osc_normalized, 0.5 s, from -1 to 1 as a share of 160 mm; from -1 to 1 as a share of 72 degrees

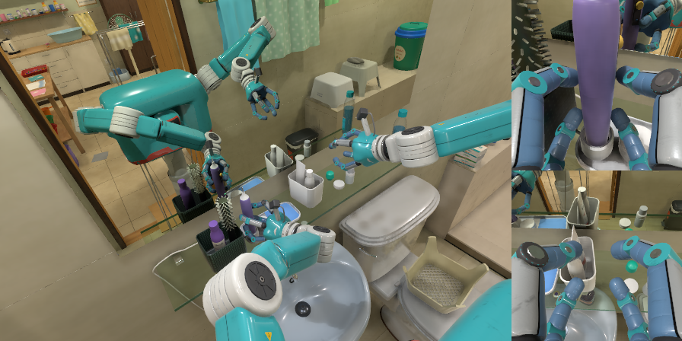R 535 -267 219, 88 4 -47, -30 -71 -63, 40, tips 0 -26 123, 26 0 123, 0 27 123, -27 0 123. L 602 3 84, 93 34 -14, 33 -63 70, 46, tips 0 32 123, 29 0 123, 0 -28 123, -28 0 123. Camera 103 229 679, 69 -37 -62, -55 -83 -12

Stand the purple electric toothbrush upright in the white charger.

[0.000, 0.000, 0.000, 0.000, 0.000, 0.000, 0.36, 0.000, 0.000, 0.000, 0.000, 0.000, 0.000, 0.000, 0.000, 0.000, 0.000, 0.000, 0.000, -0.023, -0.008, -0.002, 0.000, 0.000, 0.000, 0.13, 0.000, 0.013, 0.001, 0.017, 0.000, 0.000, 0.000, -0.029, -0.001, -0.024, 0.000, 0.000]
